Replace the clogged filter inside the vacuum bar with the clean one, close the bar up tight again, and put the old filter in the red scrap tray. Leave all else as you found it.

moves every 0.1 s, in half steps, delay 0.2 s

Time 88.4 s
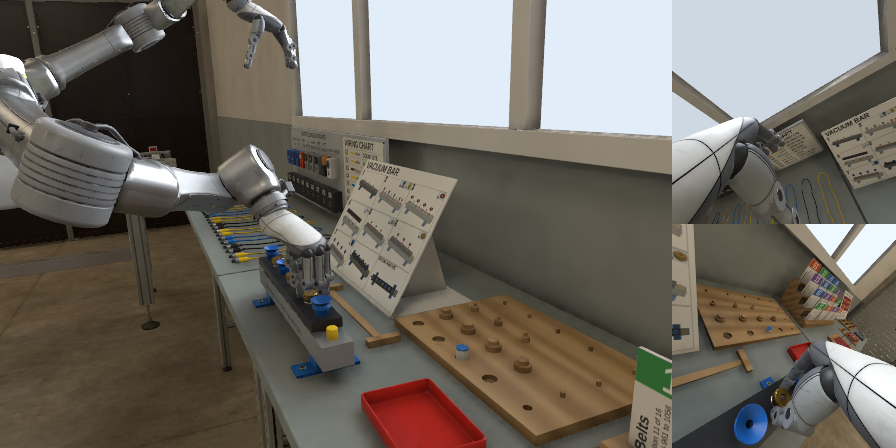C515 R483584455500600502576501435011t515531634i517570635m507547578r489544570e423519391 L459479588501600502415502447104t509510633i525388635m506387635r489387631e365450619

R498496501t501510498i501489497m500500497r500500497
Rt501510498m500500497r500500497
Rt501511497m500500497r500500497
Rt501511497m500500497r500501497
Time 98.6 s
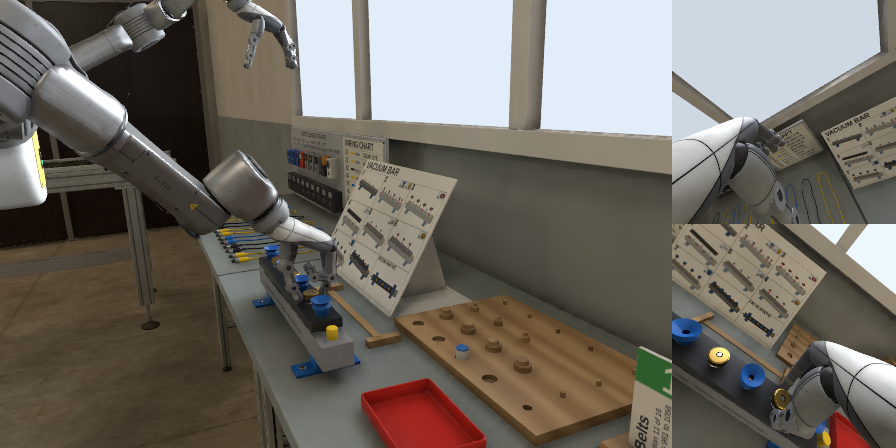C515 R483584455498600501594501534014t515529634i516570636m507547580r489543572e414489382 L459479588501600502415502447104t509510633i525388635m506387635r489387631e365450619

Rt500505499i501491499m500500499r500500498
Rt501508498i502487498m500500496r500500497
Rt501508498i502488497r500500497
Rt501508498i502488497m500500496r500500497
Rt501508498m500500497r500500497
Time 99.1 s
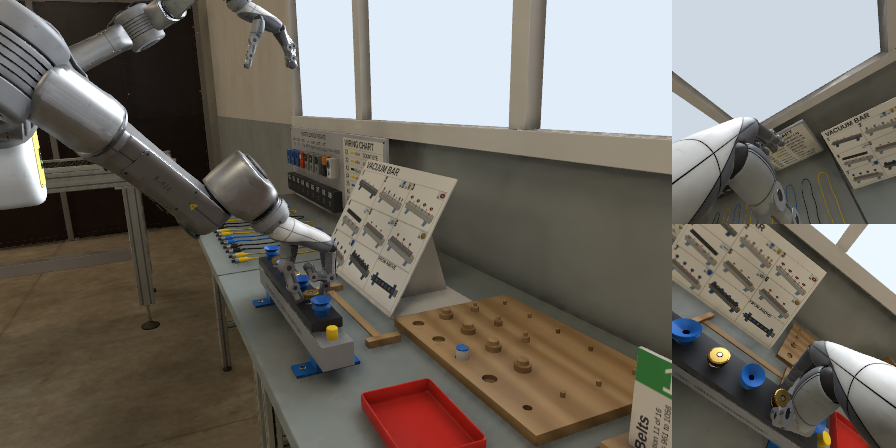C515 R483584455498600501594501534011t515530634i516569636m507547578r489543569e414489382 L459479588501600502415502447104t509510633i525388635m506387635r489387631e365450619

Rt501508498m500500497r500500497
R497498499t501508498m500500497r500501497
hold
Rt500508498m500500497r500501497
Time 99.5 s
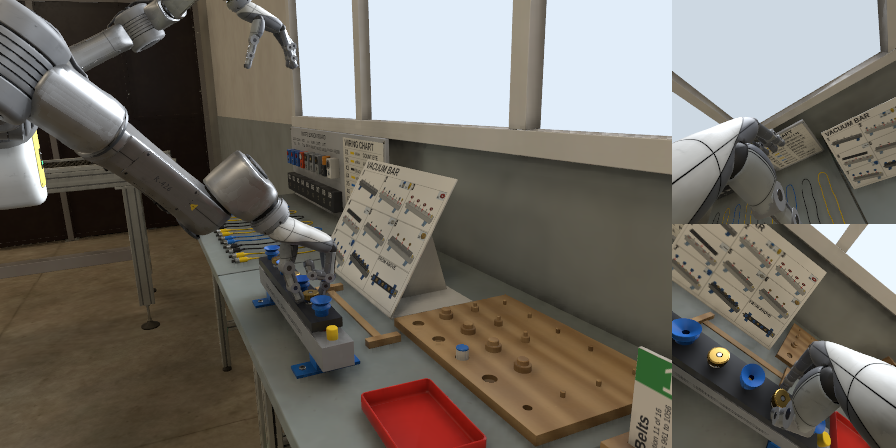C515 R483584455498600502594501534012t515530634i517569636m507547573r489543565e414489382 L459479588501600502415502447104t509510633i525388635m506387635r489387631e365450619

hold
Rt501509498m500500497r500501497
hold
Rt501509498m500501498r500501498
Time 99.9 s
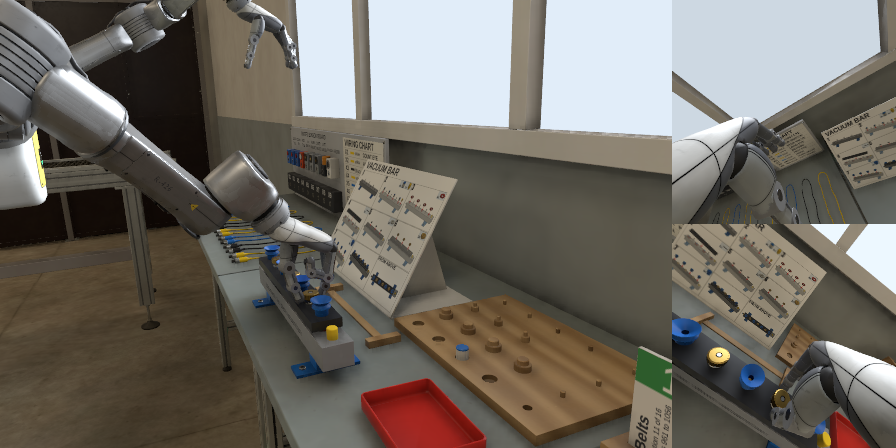C515 R483584455498600502594501534012t515530634i517568636m507547570r489545562e414489382 L459479588501600502415502447104t509510633i525388635m506387635r489387631e365450619

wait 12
Rt501505499i501494498r500501500
Rt500501500i500499500r500501500
Rt500499500i500501500r500499500
Rr500499500
Rt500499500i500501500
Rt500499500
Rt500497500i500503500
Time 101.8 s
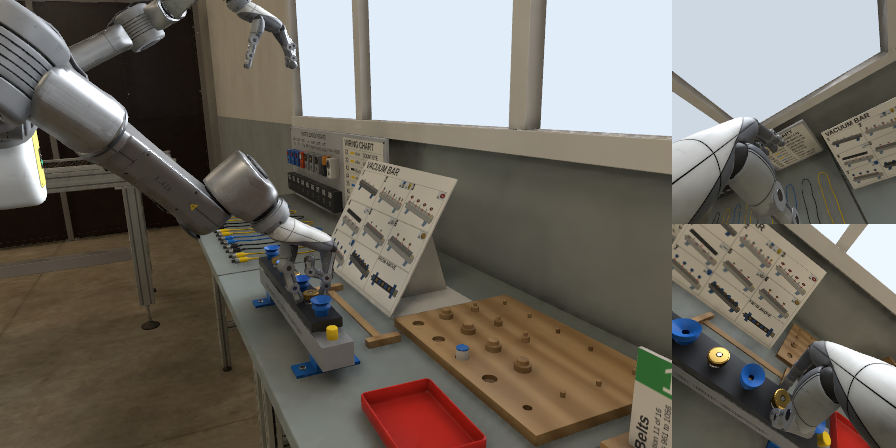C515 R483584455498600501594501534015t515528634i517571636m507548568r489545560e414489382 L459479588501600502415502447104t509510633i525388635m506387635r489387631e365450619

hold
Rm500500502r500500502
Rt500501500i500502499m500499506r500499506
Ri500500499m500498508r500499507
Rt500502500m499499508r500499506
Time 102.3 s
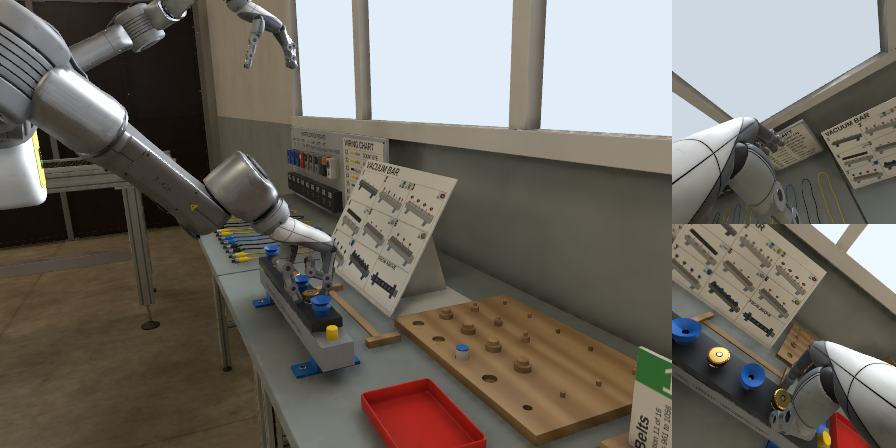C515 R483584455498600501594501534019t515526634i517574636m507548571r489545562e414489382 L459479588501600502415502447104t509510633i525388635m506387635r489387631e365450619

Rr500499505
Rr500499504
Rm500501502
hold
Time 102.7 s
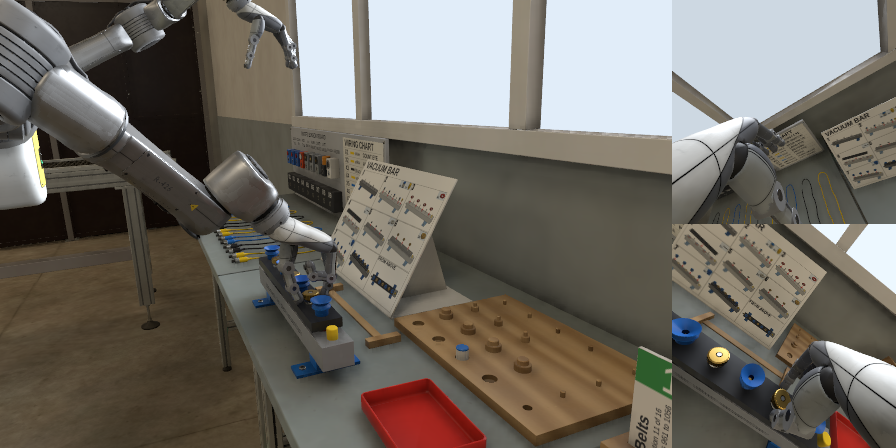C515 R483584455498600501594501534016t515528634i517574635m507546578r489543570e414489382 L459479588501600502415502447104t509510633i525388635m506387635r489387631e365450619

hold
Rm500500501
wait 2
R497496499500510500500
R497496499500528500500
R496498501500544500500
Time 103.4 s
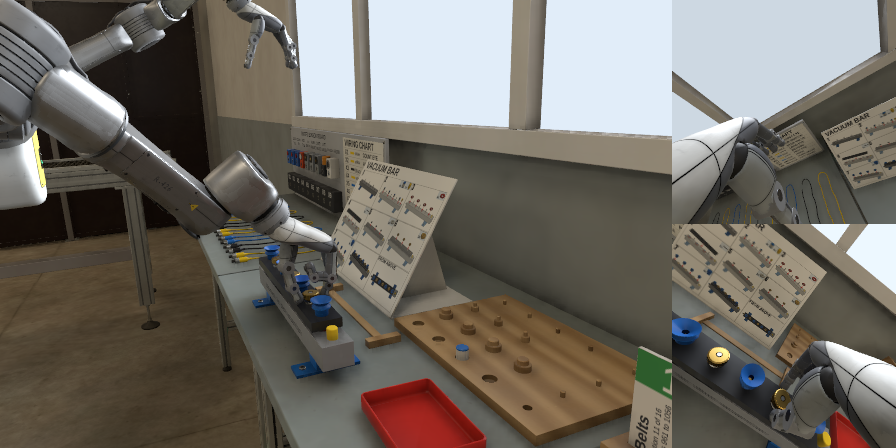C515 R483584455498600502595501532016t515528634i517574635m507547580r489543571e414489382 L459479588501600502415502447104t509510633i525388635m506387635r489387631e365450619

R497498502500550500500
R497498502498552501500
R498498501497554499500
R497498499497554499500
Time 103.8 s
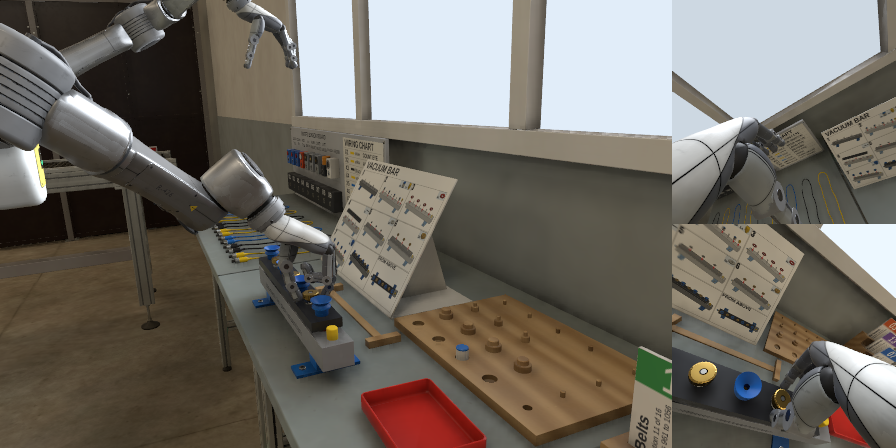C515 R484584455498600503600502499016t515528634i517574635m507547580r489543571e415498382 L459479588501600502415502447104t509510633i525388635m506387635r489387631e365450619

R497498499498554501500
R497498502498556501500
R497498502498558501500
R497498502497558499500
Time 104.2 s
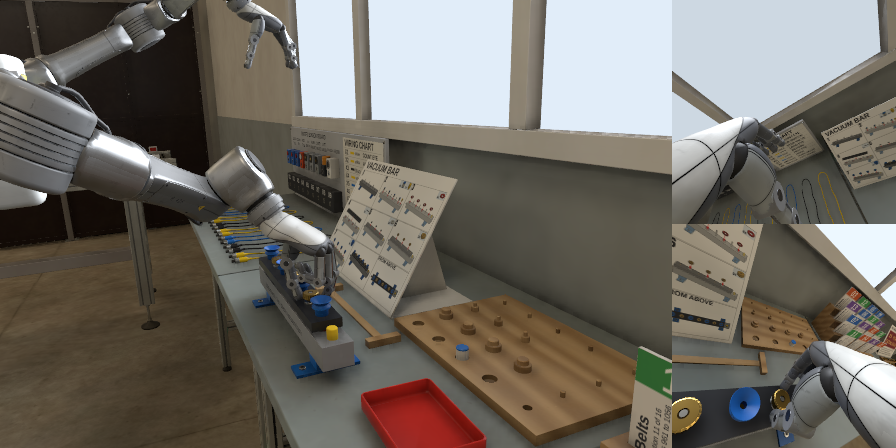C515 R484584455499600503592502461016t515528634i517574635m507547580r489543571e419511386 L459479588501600502415502447104t509510633i525388635m506387635r489387631e365450619

R497496502497544499500
R497498502498522501500
hold
hold
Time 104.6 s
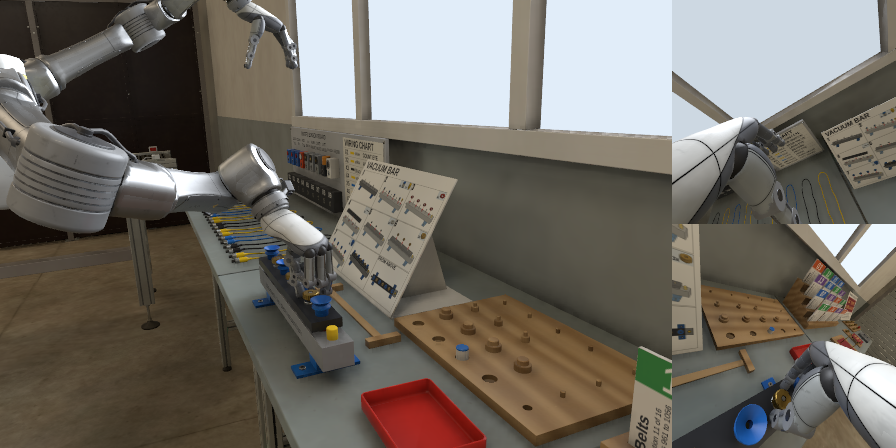C515 R484584456499600503576502436016t515528634i517574635m507547580r489543571e423521391 L460479588501600502415502447104t509510633i525388635m506387635r489387631e365450619

R497496499
hold
hold
hold
hold
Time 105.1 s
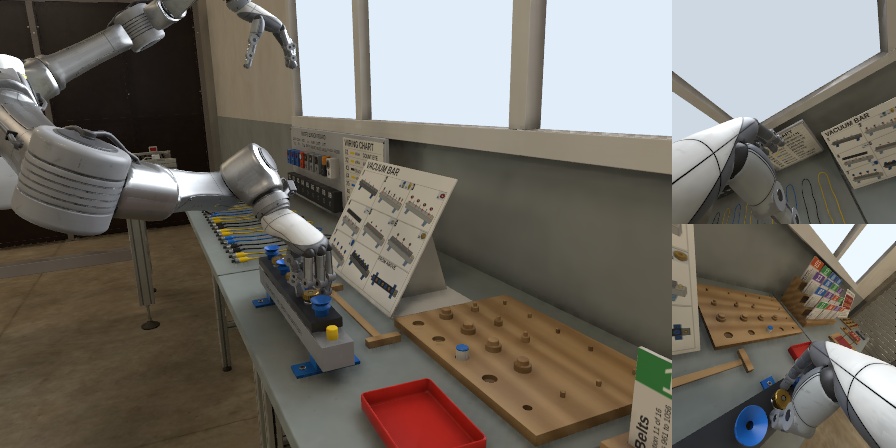C515 R484584455499600502576502435016t515528634i517574635m507547580r489543571e423521391 L459479588501600502415502447104t509510633i525388635m506387635r489387631e365450619

Rt500502500i499498500
Rt501505500i500496500
Ri500495500
Rt501504500i500495500
Rt500502499i500498499
Rt501506498i501494498m500500498r500501499
Rt500509498i501492498m500500496r500500497
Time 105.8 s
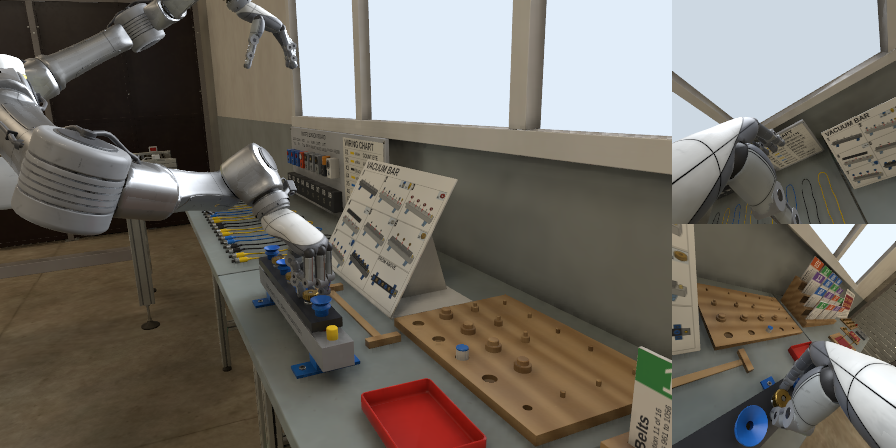C515 R484584455499600502576502436012t515530634i516570635m507547580r489543571e423521391 L459479588501600502415502447104t509510633i525388635m506387635r489387631e365450619

Rt501509498i501492498
Rt501508498m500500497r500500497
Rt501508498m500500497r500500497
Rt501508498m500500497r500500497
Rt501508498m500500497r500501497
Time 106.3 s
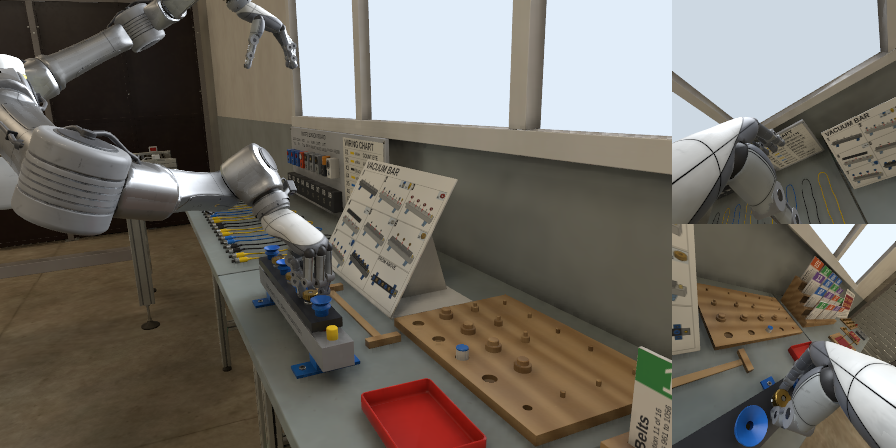C515 R484584455499600502576502435011t515531634i517570635m507547575r489544567e423521391 L459479588501600502415502447104t509510633i525388635m506387635r489387631e365450619

Rt501508498m500500497r500501497
hold
Rt501508498m500500497r500501497
hold
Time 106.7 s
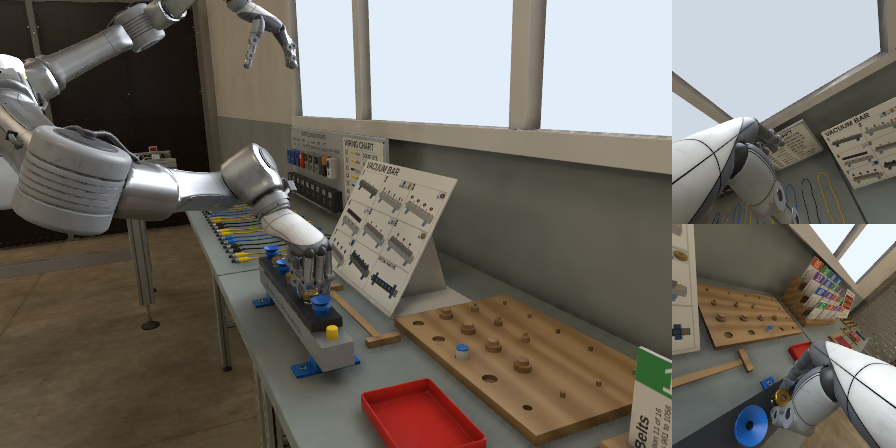C515 R484584455499600502576502435011t515531634i517570635m507547571r489544563e423521391 L459479588501600502415502447104t509510633i525388635m506387635r489387631e365450619

hold
Rt501508498m500501498r500501499
hold
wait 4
R497498499499498498500
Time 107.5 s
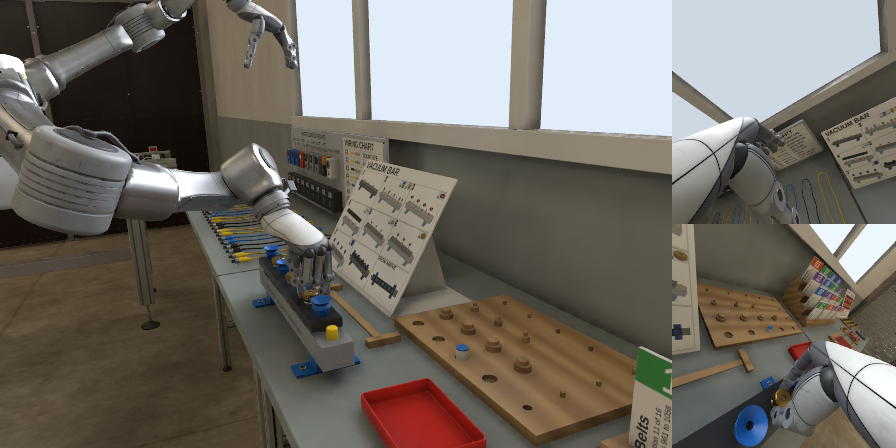C515 R484584455499600502576502436012t515531634i516570635m507548568r489546561e423521391 L459479588501600502415502447104t509510633i525388635m506387635r489387631e365450619

R497498499499486498500
R497496499500474500500
R497496499500468500500
R497496499502468499500
R496498501502468499500
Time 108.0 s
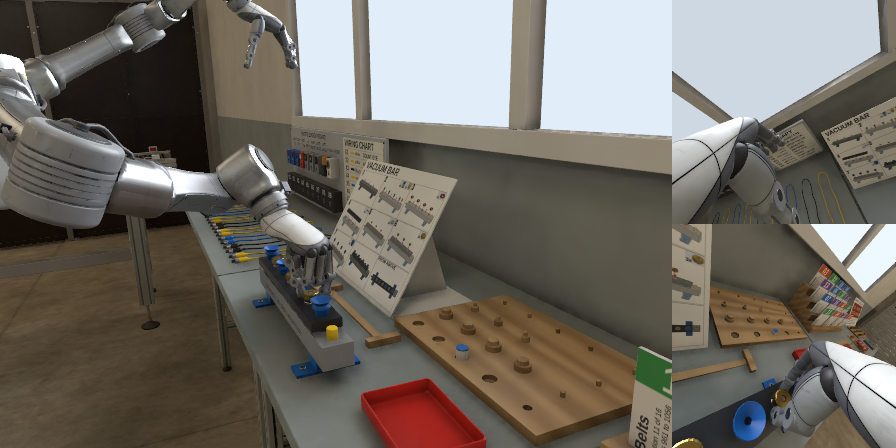C515 R484584455499600502585502447012t515531634i516570635m507548568r489546561e421517389 L459479588501600502415502447104t509510633i525388635m506387635r489387631e365450619

R497496499502466499500
R497496499502466499500
R497496499502466499500
R498496501500468500500
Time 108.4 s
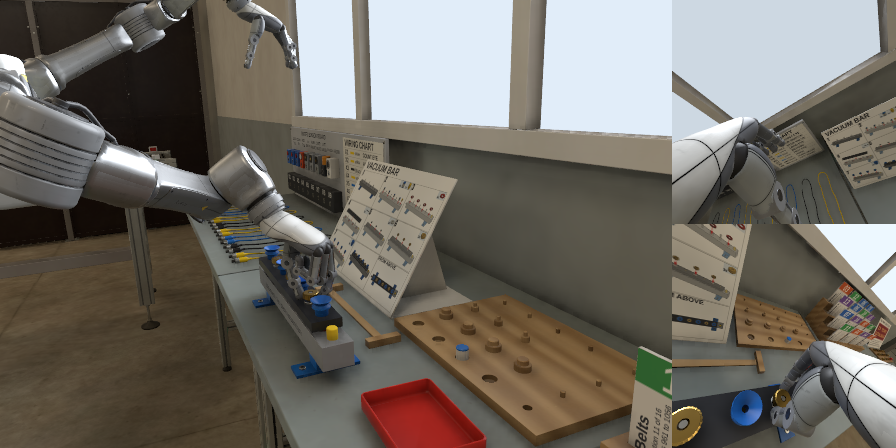C515 R483584455499600502595502469012t515531634i516570635m507548568r489546561e418510385 L459479588501600502415502447104t509510633i525388635m506387635r489387631e365450619

R498496501500468500500
R497496499502466499500
R497496499502466499500
R497496499502468499500
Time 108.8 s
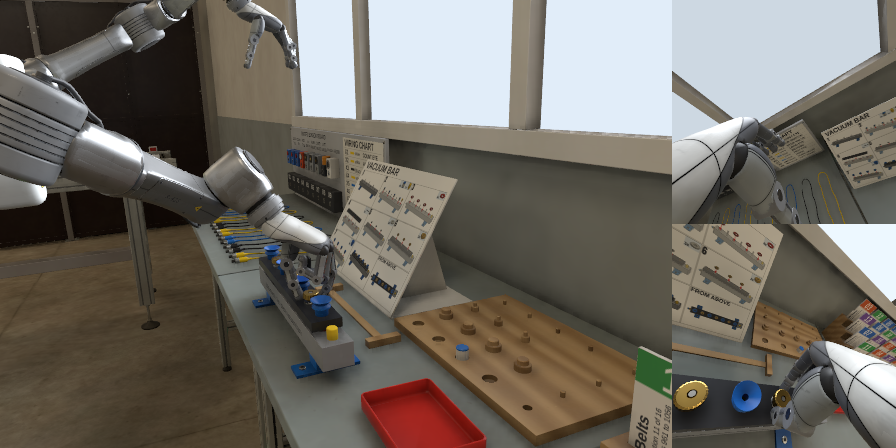C515 R483584455498600501600502491012t515531634i516570635m507548568r489546561e415503382 L459479588501600502415502447104t509510633i525388635m506387635r489387631e365450619

R497496499502468499500
R497498499502466499500
R498496501502466499500
R497496499502468499500
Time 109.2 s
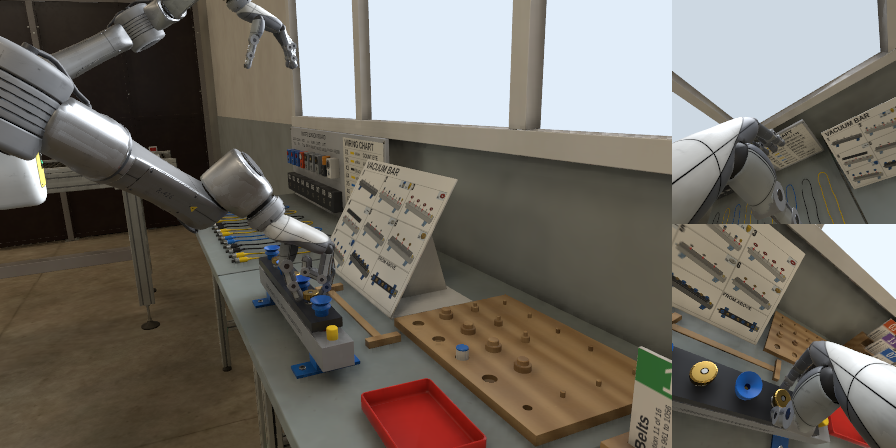C515 R483584455498600501599501514012t515531634i516570635m507548568r489546561e414496381 L459479588501600502415502447104t509510633i525388635m506387635r489387631e365450619

R497496499502470499500
R498496501500482500500
R498496501500492500500
hold
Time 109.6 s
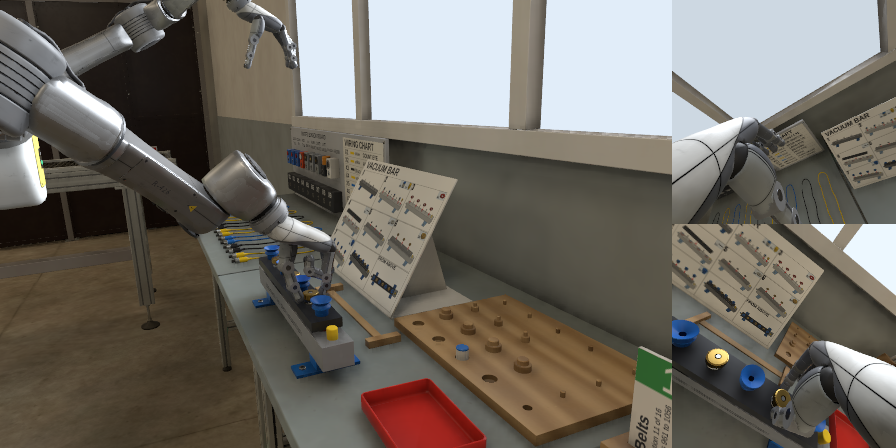C515 R483584455498600501594501533012t515531634i516570635m507548568r489546561e413491381 L459479588501600502415502447104t509510633i525388635m506387635r489387631e365450619

hold
R497498499t501506499i501495499
Rt500502500i500499500
Rt500499500i500501500
hold
Rt500499500i500501500
hold
